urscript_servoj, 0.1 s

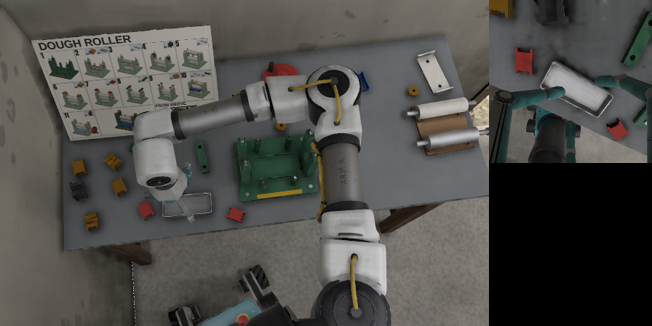R joints 86 33 -98 107 -98 82 7, 426 -43 68, 0 0 -100, -37 -93 0, 61, tips 0 -16 199, 41 24 199, -41 24 199. Torso joints 371. Base. Camera 108 -70 1179, 28 -14 -95, -46 -89 0
servoj([1.4930, 0.5808, -1.7023, 1.8713, -1.7173, 1.4239, 0.1177])
rq_move(167)
set_thumb([0.000, -0.016, 0.199])
set_index([0.041, 0.024, 0.199])
set_middle([-0.041, 0.024, 0.199])
set_torso([0.371])
set_base([0.000, 0.000, 0.0000])

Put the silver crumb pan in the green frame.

servoj([1.4785, 0.5787, -1.7108, 1.8661, -1.7334, 1.4115, 0.1181])
rq_move(166)
set_index([0.041, 0.023, 0.200])
set_middle([-0.041, 0.023, 0.200])
set_base([0.000, 0.000, 0.0002])
